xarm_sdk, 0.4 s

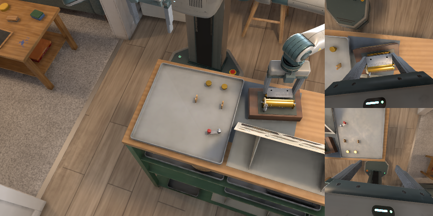R 442 11 1185, 0 0 -100, 0 -100 0, 128. L 396 505 937, 0 0 -100, -33 95 0, 96. Camera 1069 470 1955, -37 -31 -87, -43 89 -14
right.set_servo_cartesian([442.0, 11.4, 1185.4, 179.9, 0.1, 0.0])
right.set_gripper_position(850)
left.set_servo_cartesian([396.1, 505.4, 936.9, -179.8, -0.1, -161.0])
left.set_gripper_position(635)

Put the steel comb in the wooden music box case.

right.set_servo_cartesian([441.9, 11.3, 1185.4, 179.9, 0.1, 0.0])
left.set_servo_cartesian([395.9, 505.3, 933.6, -179.9, -0.1, -161.0])
left.set_gripper_position(590)
